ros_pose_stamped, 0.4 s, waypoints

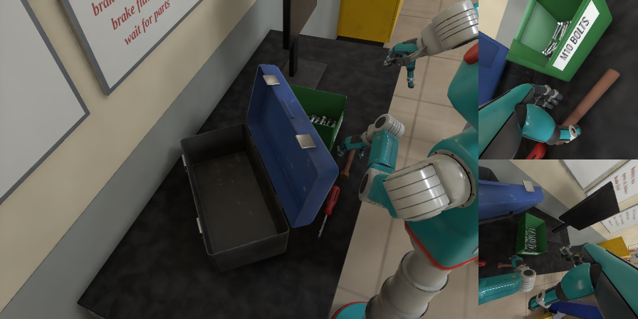R 252 39 1425, 0 0 -100, 100 0 0, 63, tips 10 -8 81, 14 69 82, 3 70 83, -8 70 80, -19 69 68. L 360 21 1046, -4 4 -100, -71 -70 0, 40, tips 10 -6 82, 14 -56 83, 3 -56 82, -8 -57 80, -18 -58 72. Camera -214 512 1902, 62 -15 -77, -34 -93 -9
right_pose: {position: {x: 0.2520, y: 0.0395, z: 1.4249}, orientation: {x: -0.707, y: -0.707, z: 0.001, w: 0.000}}
right_gripper: {position: 0.0634}
right_thumb: {thumb_x: 0.0098, thumb_y: -0.0076, thumb_z: 0.0813}
right_index: {index_x: 0.0139, index_y: 0.0694, index_z: 0.0821}
right_middle: {middle_x: 0.0026, middle_y: 0.0697, middle_z: 0.0827}
right_ring: {ring_x: -0.0083, ring_y: 0.0701, ring_z: 0.0803}
right_little: {little_x: -0.0186, little_y: 0.0686, little_z: 0.0676}
left_pose: {position: {x: 0.3602, y: 0.0208, z: 1.0457}, orientation: {x: -0.923, y: 0.384, z: 0.025, w: 0.009}}
left_gripper: {position: 0.0402}
left_thumb: {thumb_x: 0.0100, thumb_y: -0.0056, thumb_z: 0.0823}
left_index: {index_x: 0.0139, index_y: -0.0557, index_z: 0.0829}
left_middle: {middle_x: 0.0027, middle_y: -0.0557, middle_z: 0.0824}
left_ring: {ring_x: -0.0081, ring_y: -0.0565, ring_z: 0.0802}
left_little: {little_x: -0.0185, little_y: -0.0580, little_z: 0.0720}

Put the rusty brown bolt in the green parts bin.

right_pose: {position: {x: 0.2520, y: 0.0399, z: 1.4247}, orientation: {x: -0.707, y: -0.707, z: 0.001, w: 0.000}}
left_pose: {position: {x: 0.3574, y: 0.0248, z: 1.0112}, orientation: {x: -0.923, y: 0.384, z: 0.025, w: 0.009}}
left_gripper: {position: 0.0310}
left_thumb: {thumb_x: 0.0101, thumb_y: -0.0092, thumb_z: 0.0823}
left_index: {index_x: 0.0139, index_y: -0.0517, index_z: 0.0829}
left_middle: {middle_x: 0.0027, middle_y: -0.0521, middle_z: 0.0824}
left_ring: {ring_x: -0.0082, ring_y: -0.0525, ring_z: 0.0802}
left_little: {little_x: -0.0185, little_y: -0.0540, little_z: 0.0720}
